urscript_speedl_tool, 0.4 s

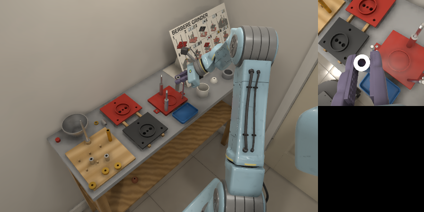R 79 694 781, -82 57 3, 3 0 100, 16. Base. Camera 1705, 0 74 67, 100 0 0

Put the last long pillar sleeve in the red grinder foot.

speedl(in_tool([-0.035, 0.169, -0.063, 0.00, 0.00, 0.00]), a=5)
rq_move(255)
set_base([0.000, 0.000, 0.000])
